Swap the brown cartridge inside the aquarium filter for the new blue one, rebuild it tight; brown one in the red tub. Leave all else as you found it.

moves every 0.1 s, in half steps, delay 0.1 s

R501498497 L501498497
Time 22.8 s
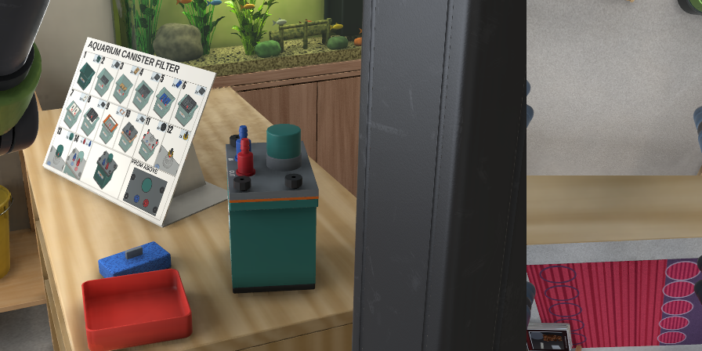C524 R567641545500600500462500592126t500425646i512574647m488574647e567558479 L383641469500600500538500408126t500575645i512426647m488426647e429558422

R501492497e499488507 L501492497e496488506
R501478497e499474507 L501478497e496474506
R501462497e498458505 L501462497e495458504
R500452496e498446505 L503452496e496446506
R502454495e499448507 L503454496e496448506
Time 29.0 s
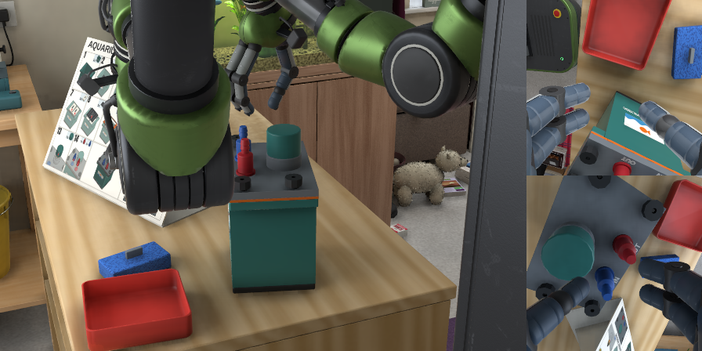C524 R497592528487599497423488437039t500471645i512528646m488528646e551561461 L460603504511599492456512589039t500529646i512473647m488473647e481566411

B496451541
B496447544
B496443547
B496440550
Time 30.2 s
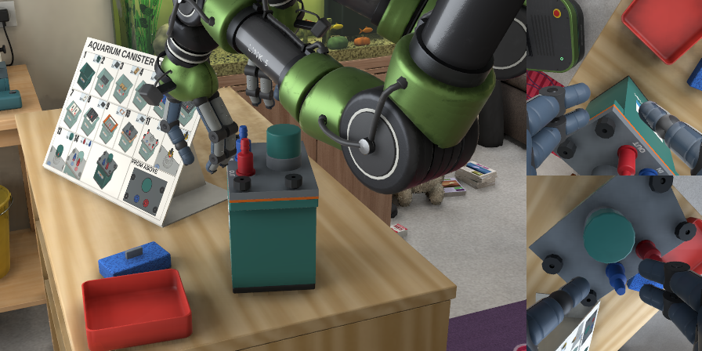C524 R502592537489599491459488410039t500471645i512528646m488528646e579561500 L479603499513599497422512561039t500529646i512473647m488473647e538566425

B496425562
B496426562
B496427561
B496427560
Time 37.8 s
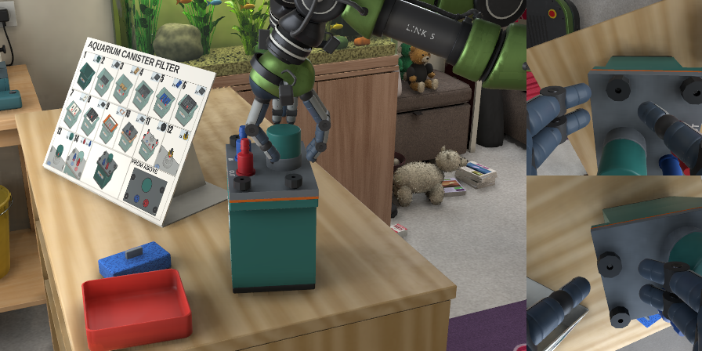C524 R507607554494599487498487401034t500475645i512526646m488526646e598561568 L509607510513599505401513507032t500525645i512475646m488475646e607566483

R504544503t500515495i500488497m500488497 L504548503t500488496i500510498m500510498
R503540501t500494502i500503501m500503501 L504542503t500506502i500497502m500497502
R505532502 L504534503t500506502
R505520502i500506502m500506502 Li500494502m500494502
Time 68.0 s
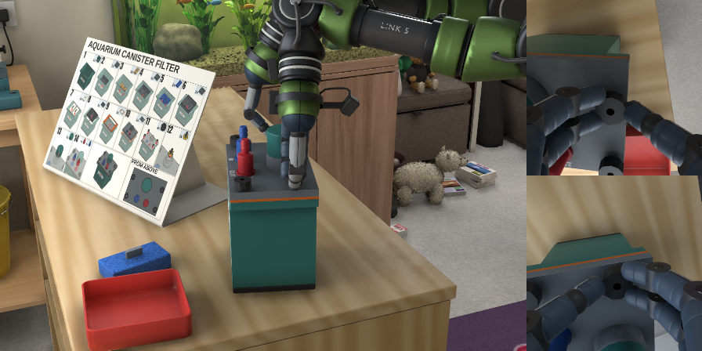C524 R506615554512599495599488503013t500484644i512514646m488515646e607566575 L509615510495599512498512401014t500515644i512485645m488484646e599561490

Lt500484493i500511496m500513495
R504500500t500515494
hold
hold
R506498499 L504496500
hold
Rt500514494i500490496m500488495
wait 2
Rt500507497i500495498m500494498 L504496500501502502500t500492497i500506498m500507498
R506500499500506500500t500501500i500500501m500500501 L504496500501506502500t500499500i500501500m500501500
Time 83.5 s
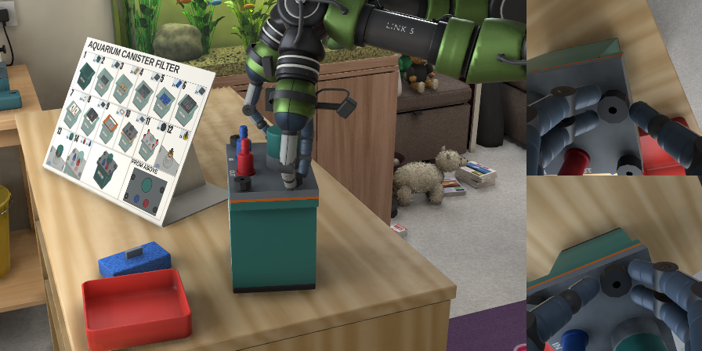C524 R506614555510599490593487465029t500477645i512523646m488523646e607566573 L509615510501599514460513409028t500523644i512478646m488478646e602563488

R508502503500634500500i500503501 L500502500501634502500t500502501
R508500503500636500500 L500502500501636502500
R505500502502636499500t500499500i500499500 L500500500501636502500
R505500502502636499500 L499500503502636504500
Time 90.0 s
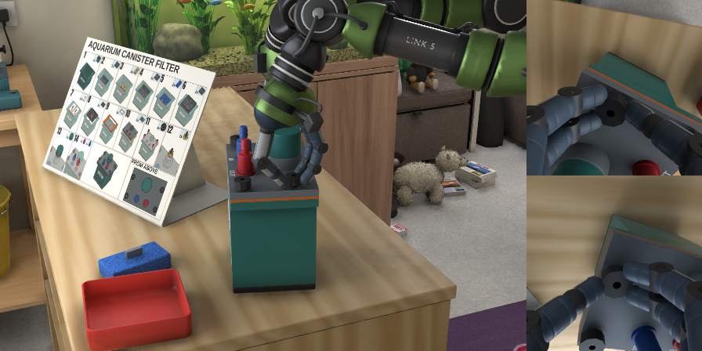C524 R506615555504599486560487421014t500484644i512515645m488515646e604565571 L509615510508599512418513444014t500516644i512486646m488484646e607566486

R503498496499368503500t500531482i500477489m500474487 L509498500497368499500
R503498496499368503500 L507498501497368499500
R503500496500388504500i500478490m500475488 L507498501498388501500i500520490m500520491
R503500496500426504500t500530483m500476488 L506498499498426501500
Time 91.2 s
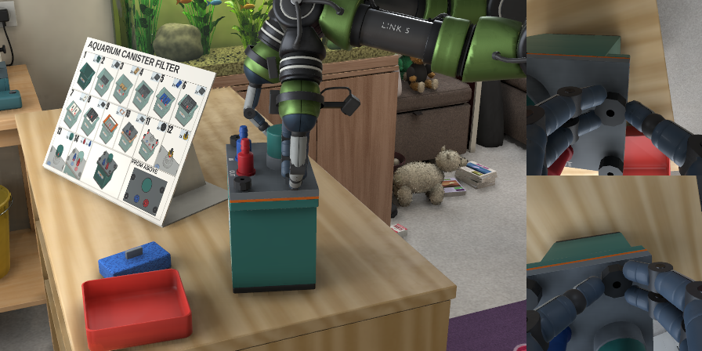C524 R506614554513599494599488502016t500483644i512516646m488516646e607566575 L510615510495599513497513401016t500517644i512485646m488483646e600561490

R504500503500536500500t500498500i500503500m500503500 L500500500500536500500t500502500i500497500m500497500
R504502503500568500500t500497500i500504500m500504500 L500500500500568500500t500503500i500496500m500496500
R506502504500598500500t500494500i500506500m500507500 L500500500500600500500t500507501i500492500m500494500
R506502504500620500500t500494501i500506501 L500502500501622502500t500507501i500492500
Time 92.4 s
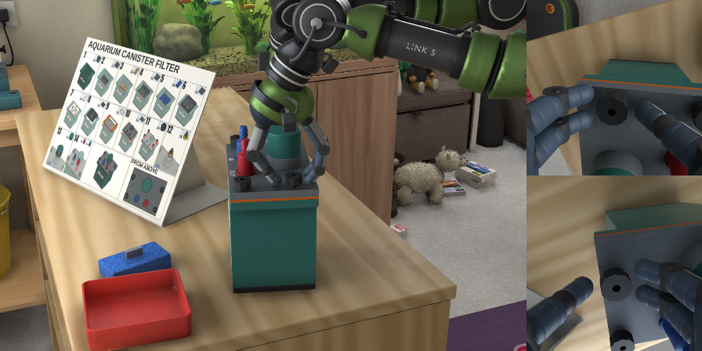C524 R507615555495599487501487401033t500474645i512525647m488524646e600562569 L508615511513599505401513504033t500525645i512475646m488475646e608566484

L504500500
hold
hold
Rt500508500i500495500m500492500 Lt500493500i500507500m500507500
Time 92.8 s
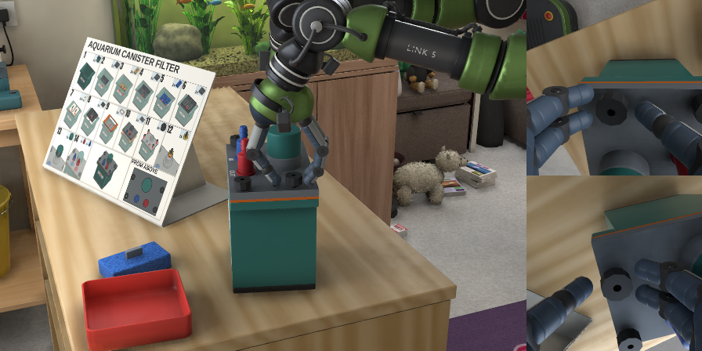C524 R507615555494599487495487401034t500474645i512525647m488524646e598561569 L509615511513599505401512509033t500525645i512475646m488475646e608567483

R503498501501498502500t500510500m500491500 L503500501500498500500t500496500i500503500m500502500
R503500501501494502500t500506500m500496500 L503500501500494500500t500482493i500514496m500514496
R503500501501486502500t500504500i500495500m500496500 L503500501500488500500t500496500i500504500m500504500
R503502501500474500500t500499500i500495500m500501500 L504500500498476501500t500498501i500503501m500503501
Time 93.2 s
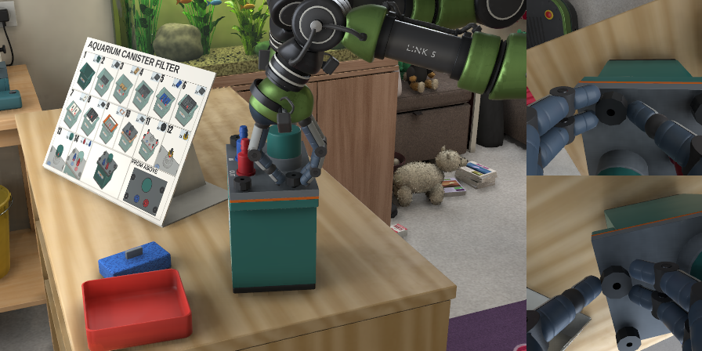C524 R507615555494599488498487401021t500481645i512520647m488519647e599561569 L508615511513599505401513506017t500517643i512483645m488482645e608567483

R503500501500458500500i500495500 L504500500498460501500t500493498i500505499m500505499
R502502499500430500500t500511496i500493497m500491497 L506502499500430500500t500476487i500518492m500519492
R500500500500402500500t500519492i500489495m500485495 L505504497500402500500t500463475i500529485m500530484
R499500498501382502500t500517493m500487495 L507502497500380500500t500467479i500526487m500527487
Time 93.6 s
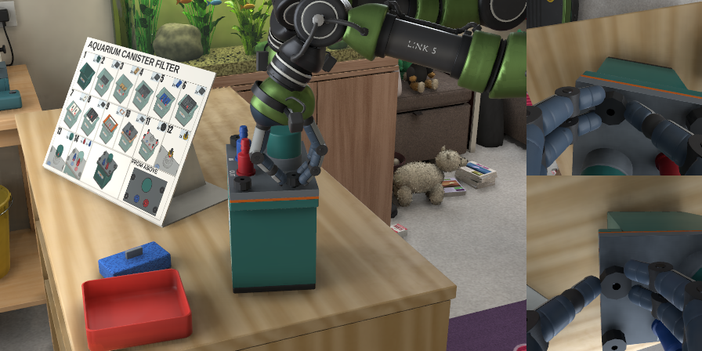C524 R507615555498599486523487403017t500482645i512516646m488517646e600562569 L508615510511599508402513483014t500515643i512485645m488484645e608567484

R499498498499372503500t500519492i500489495m500486495 L510500497499372498500t500467479i500527487m500528486
R498498496499370503500t500521491i500486495m500484494 L511500499497368499500t500466478i500529485m500530485
R500498496499368503500t500523488i500484493m500481492 L511500499497368499500
R499498494499368503500t500526486i500482492m500479491 L512500501497366499500
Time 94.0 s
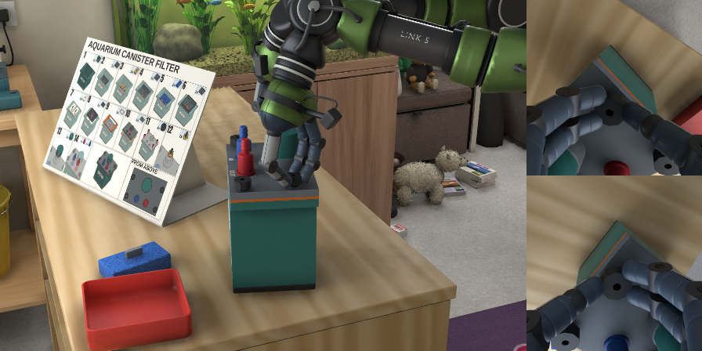C524 R506615555509599489584486447015t500484644i512515645m488517646e606565573 L509615510503599514443513419012t500514643i512485645m488484645e605565487

R501498493499374503500t500528485i500480491m500477490 L510500502497374499500
R502498495497408504500t500529484i500479490m500476489 L510500502497408499500
R503498496497448504500 L507500501498446501500
hold
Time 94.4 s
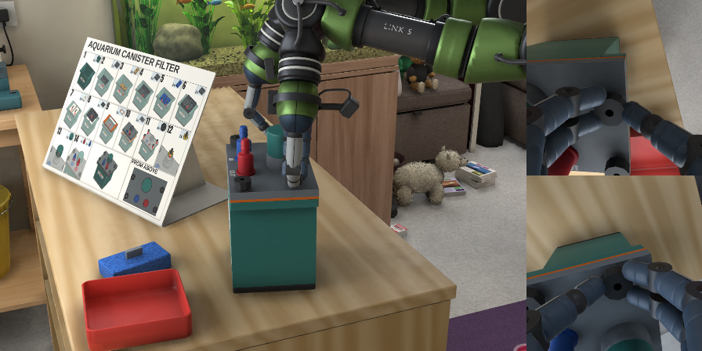C524 R506615555513599494599487500014t500485644i512515645m488517646e607566575 L509615510496599513495512401012t500514642i512485645m488484645e600562490

Rt500526486i500480491m500477490
Rt500520491i500485494m500482493 Lt500467479i500528486m500529485
Rt500519491i500486494m500483493
Rt500510496i500493497m500491497 L505500502499502498500t500482491i500515494m500515494
R504498498500502500500t500501500i500499500m500499500 L505500502499504498500t500499500i500501500m500501500
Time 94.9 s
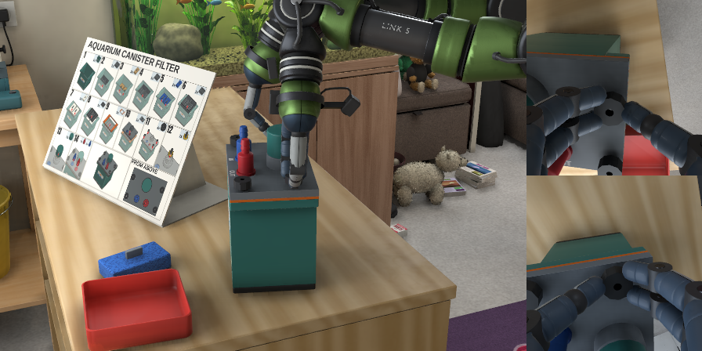C524 R506615555512599494599488503015t500484644i512515645m488517646e607566575 L509615510495599513499512401012t500514643i512485645m488484645e600562490

R504498498500512500500t500499500i500501500m500501500 L504500500500512500500t500501500i500499500m500499500
R504500498500526500500t500498500i500502500m500502500 L504500500500526500500t500502500i500497500m500497500
R506500499500552500500t500497500i500503500m500503500 L502502499500552500500t500502500i500496500m500496500
R507500501500584500500t500494500i500506500m500505500 L500500500500584500500t500503500i500496500m500496500
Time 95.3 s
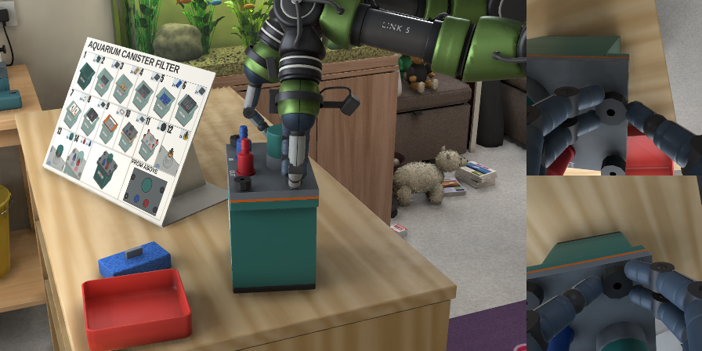C524 R506615555512599493599488495020t500482644i512517646m488520647e607566575 L510615510496599513491512401018t500518643i512483645m488482646e601562489

R506502504502610499500t500494501i500508501m500505500 L498500501501612502500m500497500
R506502504502628499500t500495501i500506501 L498500501501628502500t500502499
R504500503502634499500 L500500500501634502500
R505500502502636499500t500498500 L500500500501636502500
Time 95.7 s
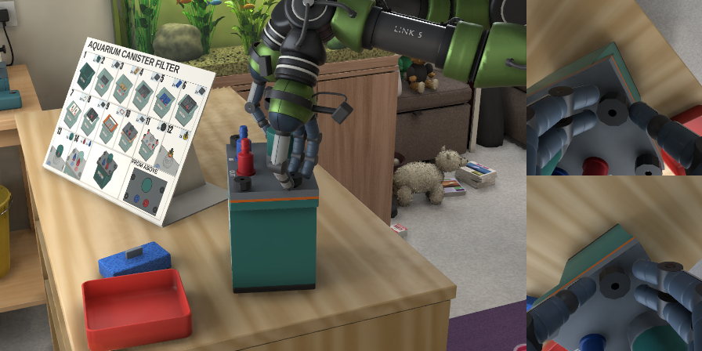C524 R507615555507599487580487441032t500476645i512524647m488524647e606565572 L509615510505599513437513423025t500521643i512480645m488478646e605565487

R505500502503636501500 L501500502501636502500t500501501i500498500m500499500
R507500501502636499500t500499500 L501500502502636504500t500503502i500497501m500498501
R507500501503614501500 L499500503500612504500
R505498502502574499500 L500500500500574504500
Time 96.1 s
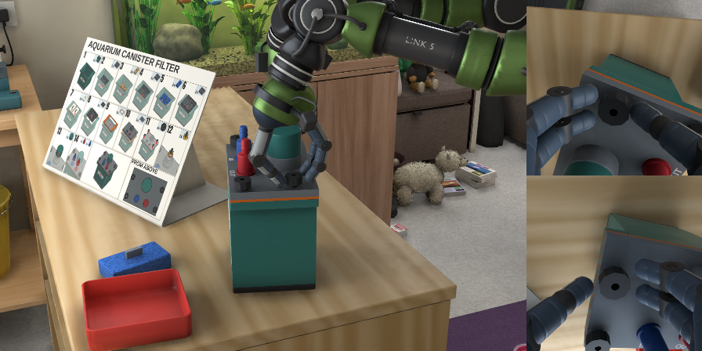C524 R507615555497599486519486403033t500474645i512525647m488525647e600562569 L509615511513599507402514487028t500523644i512478646m488477646e608566484

L500500500t500501501i500499500m500499500
Lt500502501i500499500m500499500
Li500498500
hold
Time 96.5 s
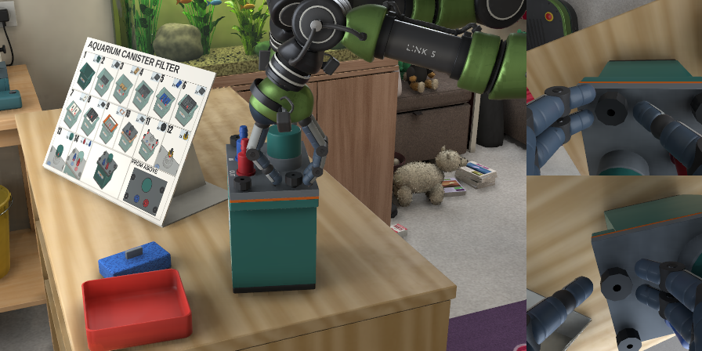C524 R507615555494599488496487401034t500474645i512525647m488525647e599561569 L508615511513599504401512509031t500524645i512477646m488476646e608567483

Rt500504500i500496500m500496500 Lt500496500i500503500m500504500
R502500499t500510500i500495500m500495500 L504500500500498500500i500510500
R502500499501498502500t500507500i500495500 Lt500495500m500505500
R503500501501494502500t500505500i500495500m500495500 L504500500500494500500t500496500i500504500m500505500
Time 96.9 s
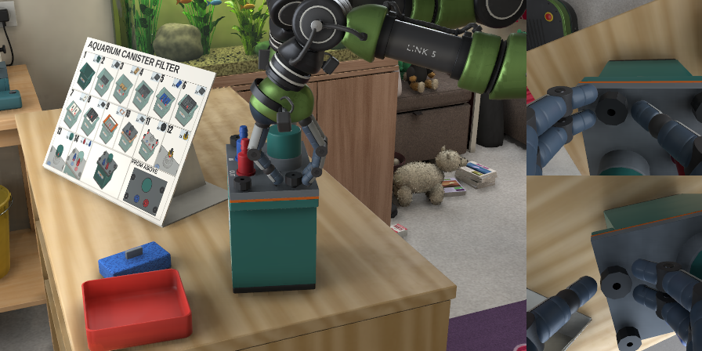C524 R507615555494599487496487401023t500481645i512521647m488521647e598561569 L509615511513599504401512509023t500521645i512482646m488479646e608567483

R503500501501488502500t500501500i500495500m500495500 L504502500500488500500t500496500i500503500m500505500
R503500501500474500500t500499500i500495500m500495500 L504502498500474500500t500496500i500499500m500505500
R502502499500458500500t500513495i500490497m500491497 L504502498500458500500t500492497i500507498m500506498
R502502499500430500500t500525488i500483492m500483492 L504502498500430500500t500481491i500516494m500514494
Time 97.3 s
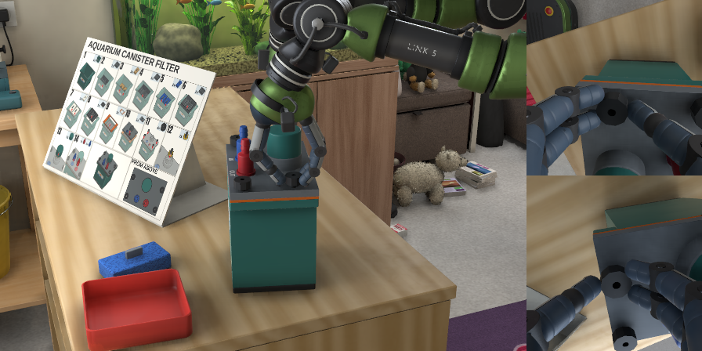C524 R507614555496599487507487401018t500481645i512516647m488517647e599561569 L509615510512599506401513497018t500518645i512484646m488483647e608567483

R500502500500402500500t500528486i500481491m500481491 L505502497500402500500t500478489i500518493m500516493
R499500498501382502500t500521490i500487494m500486494 L505500497500382500500t500482491i500515494m500514494
R499498498499372503500i500486494m500486494 L507498497498372501500t500481491i500516493m500515494
R501498497499368503500t500523489i500483493m500483493 L508498498498368501500t500479490i500518493m500517493
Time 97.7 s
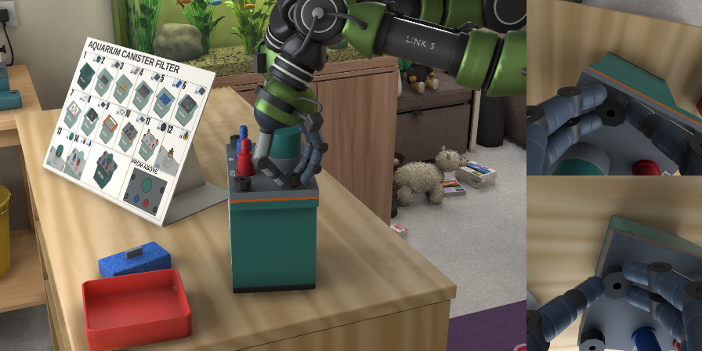C524 R506615555504599486560487421015t500484644i512515646m488516646e604564571 L509615510508599512418513444014t500516644i512486646m488484646e607566485

R501500497499368503500t500527486i500480491m500480491 L508498498497368499500t500476488i500520491m500519492
R502500495499368503500 L508498498497368499500m500519491
R502498495500374504500 L508498498497374499500
R503498496500408504500t500526486 L506498499497408499500t500477488
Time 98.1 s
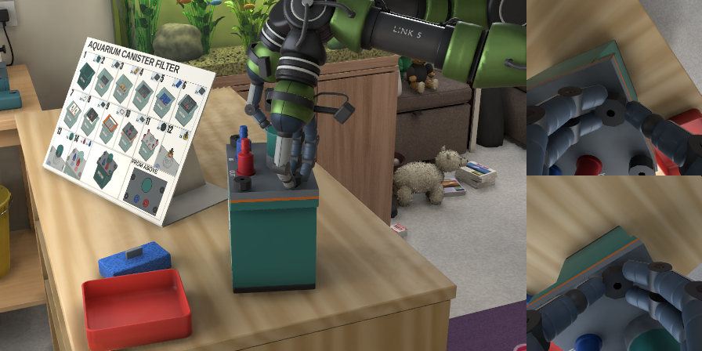C524 R506615555511599491595487472014t500484644i512515646m488516646e606566573 L509615510499599514467513407013t500516644i512486646m488485646e603564488

L506498499497446499500
hold
R504498498498494501500 L504498498t500476487i500521490m500520491
hold
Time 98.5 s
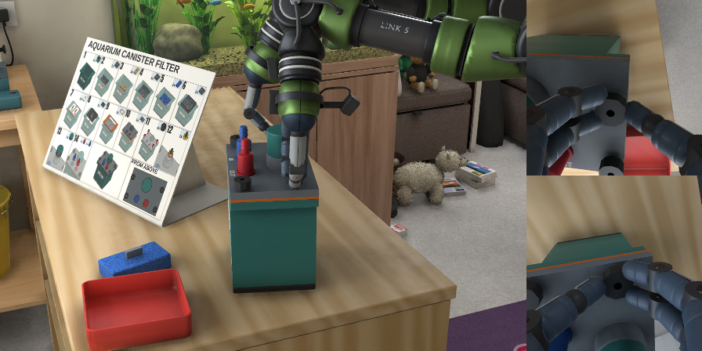C524 R506615554512599495599488502014t500485644i512515646m488516646e607566575 L509615510495599512498512401013t500515643i512486646m488484646e599561490

Rt500523489i500482492m500482492
Rt500518492i500487494m500486494
Rt500509497i500493498m500493498 L504498498501502502500t500487495i500511496m500511496
R504498500500502500500t500501500i500499500m500499500 L504498498501504502500t500499500i500501500m500501500
R504498500500512500500t500499500i500501500m500501500 L504498498501512502500t500501500i500499500m500499500
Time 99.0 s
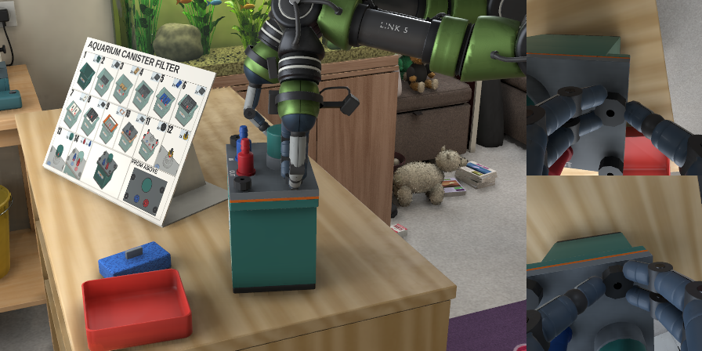C524 R506615554512599494599488503015t500484644i512516646m488517646e607566575 L509615510496599513498513401014t500516644i512485646m488484646e600561490

R505500502500524500500t500498500i500502500m500502500 L502498499500524500500t500502500i500498500m500498500
R505502502500552500500t500497499i500504499m500503499 L502500499500550500500t500503499i500497499m500497499
R505502502500584500500t500494500i500507500m500506500 L500500500500584500500t500506500i500493500m500494500
R507502501500612500500t500492500i500507500m500506500 L500502500501612502500t500508501i500491500m500493500
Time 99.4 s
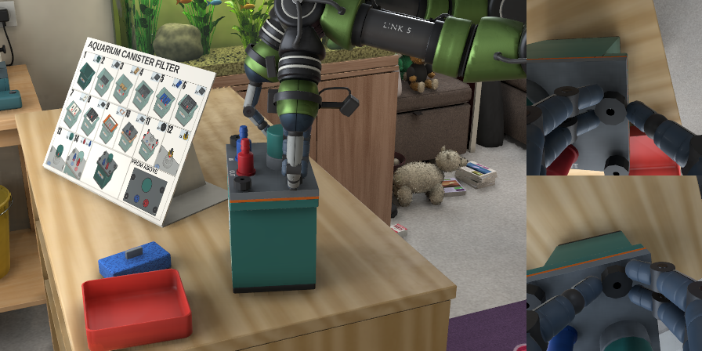C524 R506614555511599492598488486021t500481644i512519646m488520646e607566574 L509615510498599514482513403020t500519644i512482646m488481646e601563489

R507502501502628499500t500495501i500505501 L498502501501628502500t500505502i500493501
R505500502502634499500t500497501 L498502501499634503500t500503501i500497500
R505500502502636499500 L499500503499636503500
R504500503502636499500 L499500503499636503500t500501500
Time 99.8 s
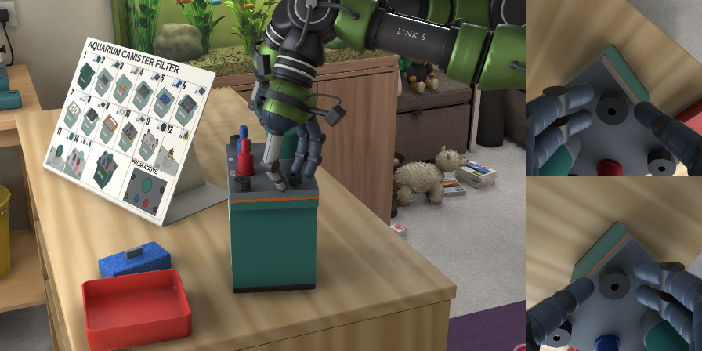C524 R507615555506599487574487434033t500475645i512524646m488525646e606565572 L509615510506599513430514429033t500525645i512475647m488475646e605565487

R505500502502636499500 L501500502502636504500
R505500502502614499500 L501500502502612504500
R505498502503574501500 L501500502502574504500
R503496501
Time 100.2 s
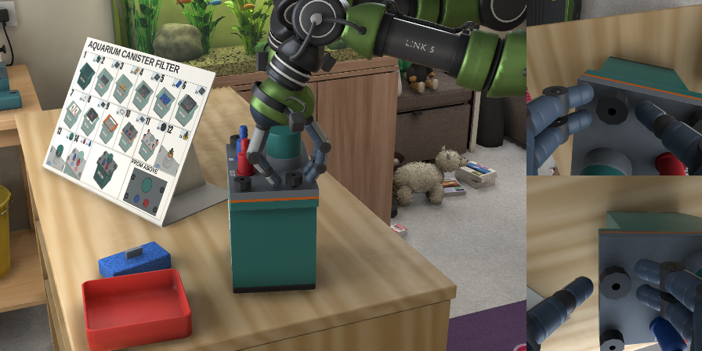C524 R507615555495599487505487401034t500474645i512525647m488525646e599561569 L508615511513599506401513500034t500526645i512475646m488475646e607566483

hold
L504500500
hold
Rt500504500i500496500m500497500 Lt500497500i500503500m500503500
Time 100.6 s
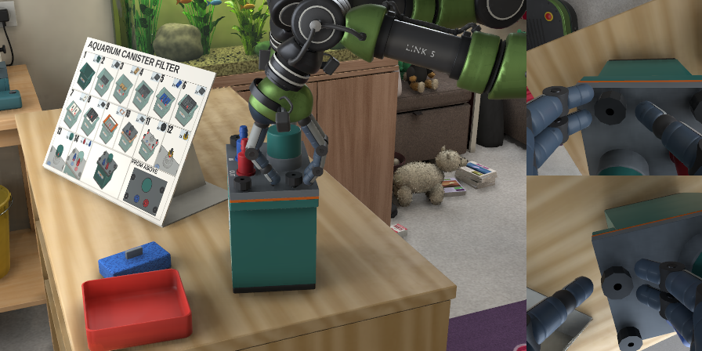C524 R507615555494599488495488401034t500474645i512525647m488525646e599561569 L508615511513599505401512510034t500526645i512475646m488475646e608566483

R502500499500498500500t500510500i500495500m500490500 L504502500500498500500t500490500i500510500m500510500
Rt500504500i500495500 Lt500490497i500508498m500507498
R503500501500494500500t500505500i500495500m500496500 L504500500500494500500t500499500i500502500m500501500
R504500500500488500500t500503500i500495500m500496500 L504500500500488500500t500497501i500503501m500504501
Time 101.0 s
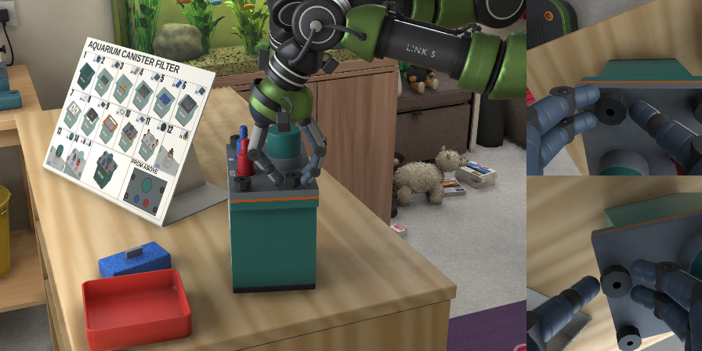C524 R507614555494599488496488401022t500481645i512521647m488519646e598561569 L508615511513599505401512509020t500519645i512482646m488481646e608567483

R504500500500474500500t500506498i500496499m500496499 L504500500500474500500t500489497i500509498m500509498
R504500500500458500500t500515494i500489496m500488496 L504500500500458500500t500472486i500522491m500522491
R502500499500430500500t500518492i500488495m500486495 L506500499500430500500t500462474i500531483m500531483
R502500499500402500500t500518492i500487495m500485494 L505500497500402500500t500468480i500526487m500526488
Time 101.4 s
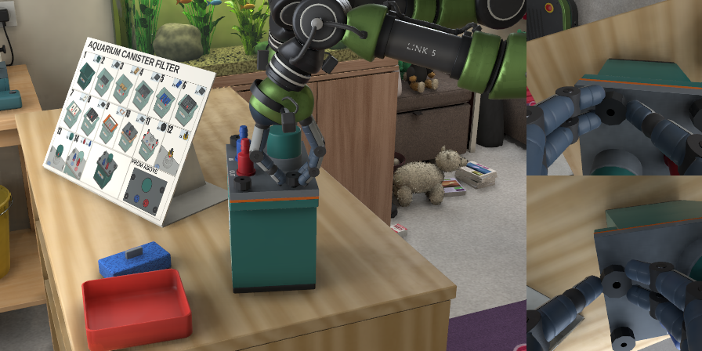C524 R507615555496599487511487401016t500483645i512516646m488516646e600562569 L508615510512599507401513494014t500515644i512485646m488484645e608567484

R501500497499382503500t500519491i500487494m500484493 L508498498497382499500t500470482i500525488
R501498497499372503500t500521490i500485494m500483493 L510498497497372499500t500472484m500524489
R501498497499368503500t500523488i500484493m500482492 L508498498497368499500i500524489
R500498496499366503500t500525487i500482492m500480491 L508498498498366501500
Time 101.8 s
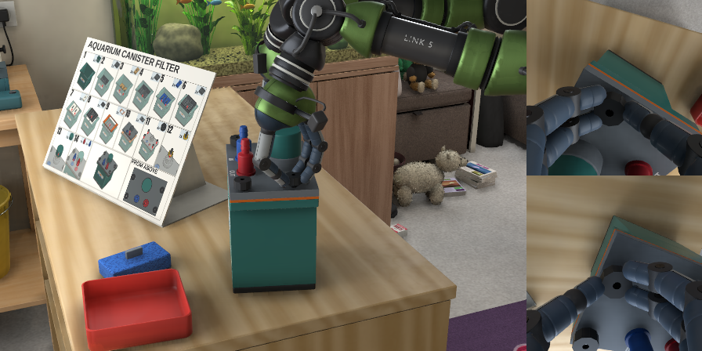C524 R506615555505599487566487426014t500484644i512515645m488515646e605565572 L509615510507599513423514437013t500515643i512485645m488484645e606565486

R500498496499366503500 L509498500498366501500t500472485i500523490m500523490
R502498495500374504500 L509498500498374501500t500473485
R503496496500408504500 L507498501497408499500
L507498501497446499500
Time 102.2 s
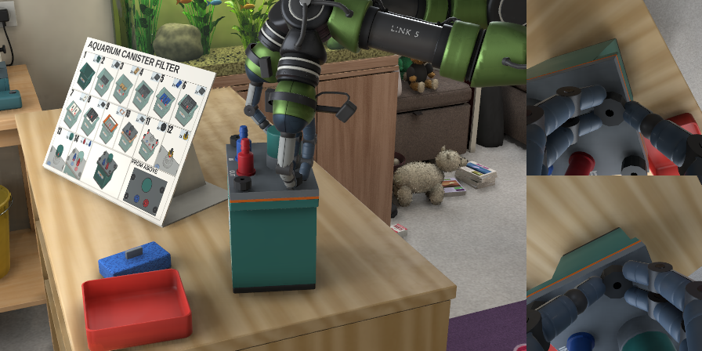C524 R506615554512599493598487488014t500484644i512515645m488515646e607566574 L509615510497599514483513402013t500514643i512485646m488484645e601562489

L504498500t500474486i500522490m500522490
R504498498498494501500
hold
Lt500475487
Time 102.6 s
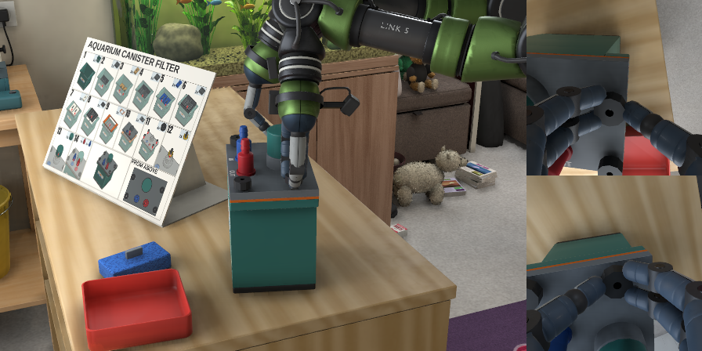C524 R506615554512599495599488502014t500484644i512515645m488515646e607566575 L509615510495599513498512401013t500514643i512485646m488484645e600561490

Rt500519491i500486494m500483493
Rt500510496i500493498m500491497 L503498501500502500500t500487495i500511496m500511496
R504498500500502500500t500501500i500499500m500499500 L503498501500504500500t500499500i500501500m500501500
R503498501500510500500t500499500i500501500m500501500 L503498501500512500500t500501500i500499500m500499500
R503498501500524500500t500498500i500503500m500502500 L502500499500524500500t500502500i500497500m500497500
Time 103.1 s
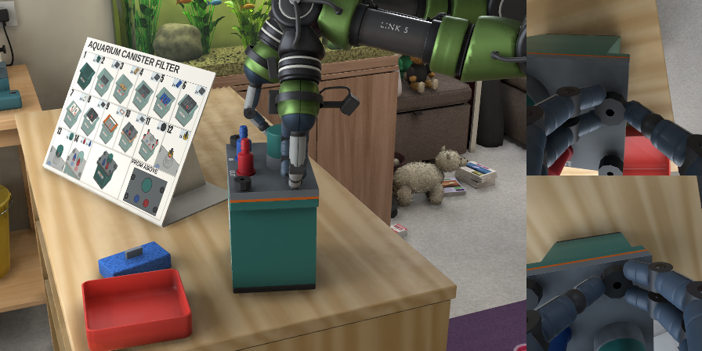C524 R506614554512599494599488502016t500483644i512516646m488516646e607566575 L509615510496599513497513401015t500516644i512484646m488483646e599561490

R505500502500552500500t500497499i500504499m500503499 L502500499501552502500t500503500i500496500m500496500
R505502502500584500500t500494500i500506500m500507500 L500502500501584502500t500506500i500493500m500494500
R508502503500612500500t500493501i500506501m500507500 L500502500501612502500t500508500i500492500m500493500
R505502502500628500500i500505501 L498500501501628502500t500506501i500495501m500496501
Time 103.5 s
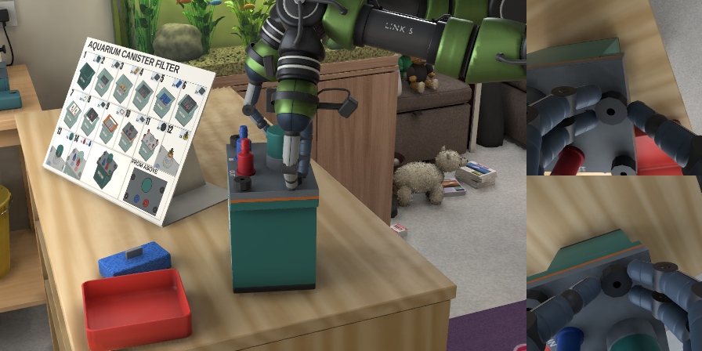C524 R506614555511599490595487473025t500479644i512521646m488521646e607566574 L509615510500599514468513406025t500521644i512479646m488479646e603563488

R505502502502634499500 L500500500499634503500i500497500
R504502500502636499500 L498500501499636503500
R505500502502636499500 L500502500499636503500
R507500501502636499500 L499502503501634502500
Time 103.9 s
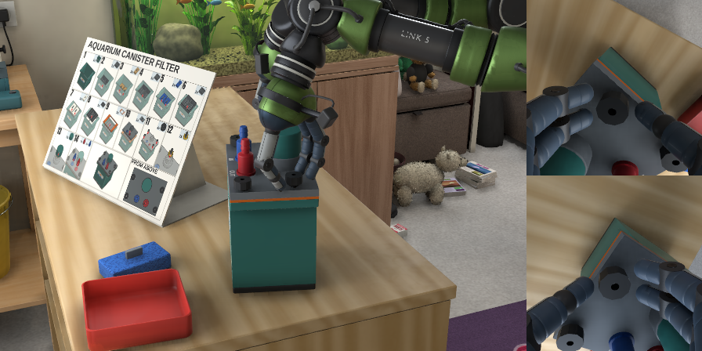C524 R507614555502599485553486416033t500475645i512524646m488525646e603564571 L509615511510599511413514452033t500526645i512475646m488475647e607566485

R507500501503614501500 L501500502502612504500
R505500502503574501500 L501500502502574504500
hold
Rt500499500
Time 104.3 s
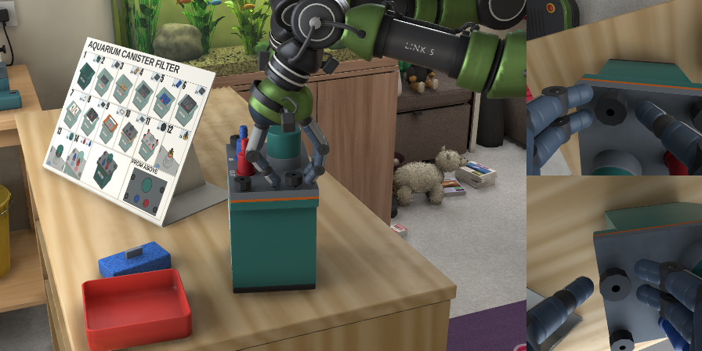C524 R507615555494599487498487401033t500475645i512525646m488525646e599561569 L508615510513599505401513507033t500526645i512475646m488475647e607566483

R503496501500502500500
hold
Rt500504500i500496500m500496500 L503500501t500496500i500503500m500505499
Rt500510500i500495500m500490500 L503500501500498500500t500490500i500510500
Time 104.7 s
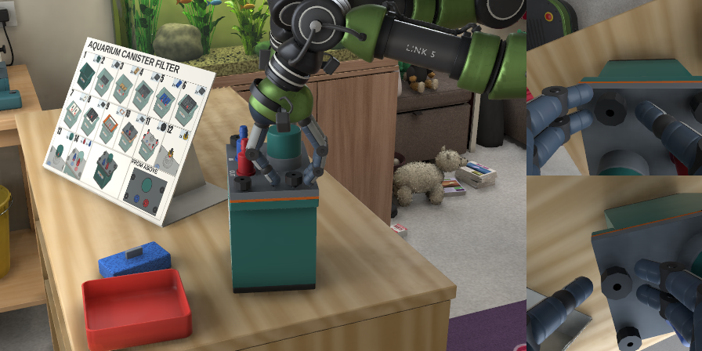C524 R507614555494599488496487401034t500474645i512525646m488525646e599561569 L508615511513599505401512510033t500526645i512475646m488476647e607566483

R502500499500498500500 L504500498500496500500t500496500m500506500
R502500499500494500500t500504500i500495500m500495500 L504500500500492500500t500495500i500504500m500504500
R504500500500488500500t500503500i500495500m500499500 L504500500500488500500t500497500i500504500m500504500
R503500501500474500500t500499500m500501500 L504500500500476500500t500497499i500502499m500502499
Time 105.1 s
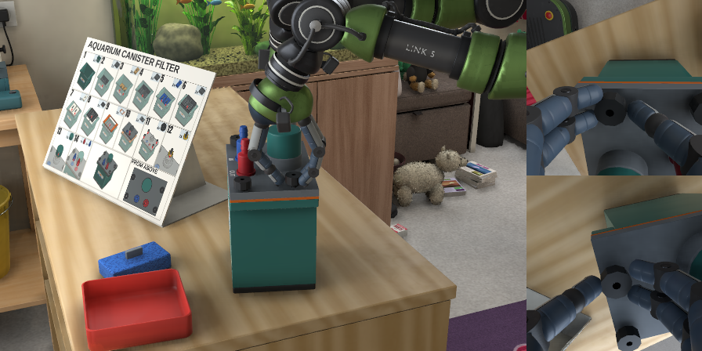C524 R507614555494599488497487401020t500481645i512519646m488518647e599561569 L508615510513599505401513507020t500519645i512482646m488481647e608566483

R503500501500458500500t500513495i500492497m500490496 L504500498500460500500t500487494i500511496m500510496
R500500500500430500500t500525488i500483493m500479492 L504500498500430500500t500479489i500517493m500517493
R499500498501402502500t500528485i500481491m500477490 L505500497498402501500
R499500498499382503500t500521490i500486494m500483493 L507498497498382501500t500480490i500517493m500517493
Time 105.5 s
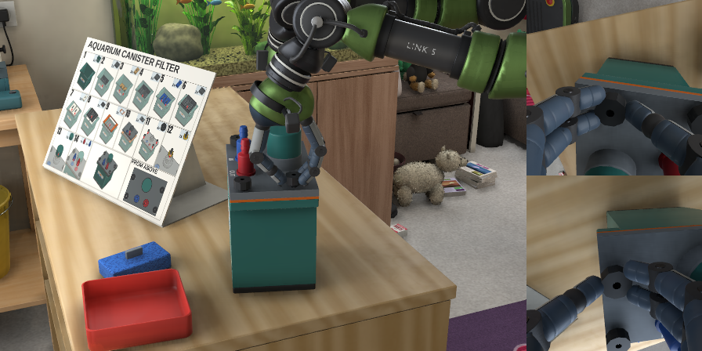C524 R507615555498599486522487403014t500484644i512515646m488516646e601563570 L508615510512599508402513482014t500515644i512485646m488483646e608566484

R501498497499372503500 L508498498498372501500t500477488i500520491m500520492
R500498496499368503500t500522489i500485493m500482492 L508498498498368501500t500473485i500522489m500523490
R502498495499368503500t500524487i500483492m500480491 L508498498497368499500t500471483i500524488m500524489
R502500495500368504500t500524488 L509498500497368499500t500472484i500523489
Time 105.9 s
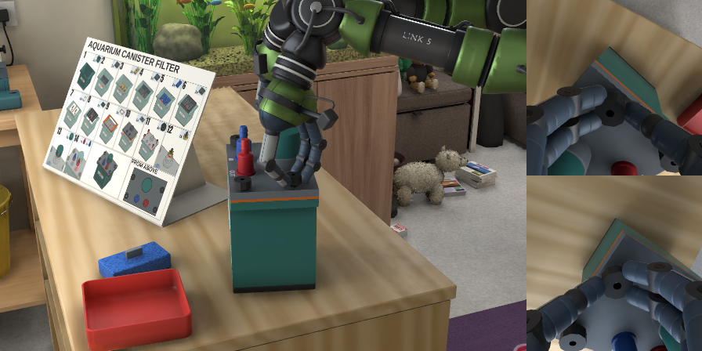C524 R506615555508599488579486440014t500484644i512515645m488516646e606565573 L509615510504599514436513424013t500515643i512486645m488484645e605565487

R502500495500374504500t500525487m500480491 L509496500497374499500
R503500496500408504500i500483492m500479491 L507496501498408501500
R503498496499446503500 L504496500498446501500
Ri500482492
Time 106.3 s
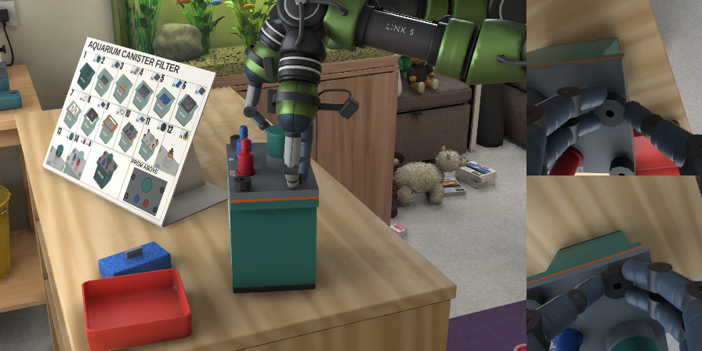C524 R506615554512599495599488497013t500485644i512515645m488516646e607566575 L510615510496599513493513401013t500515643i512486645m488484645e600562490

hold
Rt500520490i500486494m500483493 L504500498
Rt500517492i500489495m500485494
Rt500511496i500493498m500491497 Lt500483492i500515494m500515494
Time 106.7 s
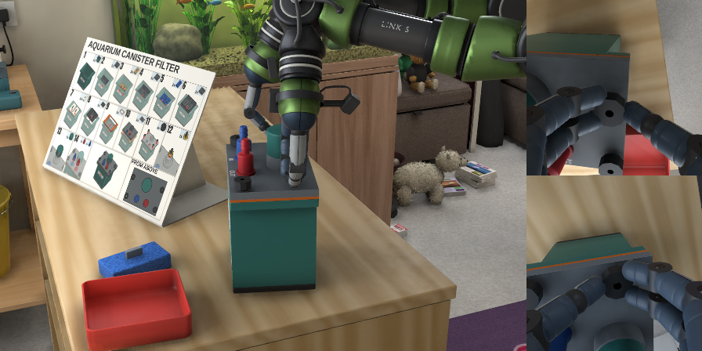C524 R506614554512599495599488503014t500484644i512515645m488516646e607566575 L509615510495599512498512401013t500515643i512485645m488484645e600561490

Rt500502500i500498500m500498500 L504502500t500497499i500503499m500503499
R504498500500502500500t500499500i500501500m500501500 L504502500500502500500t500501500i500499500m500499500
R504500500t500498500i500502500m500502500 L504502500500504500500t500502500i500498500m500498500
R504500500500508500500t500497499i500503499m500503499 L503500501500510500500t500503500i500497500m500497500
R504502500500522500500t500495500i500506500m500506500 L502500499500522500500t500505500i500493500m500495500
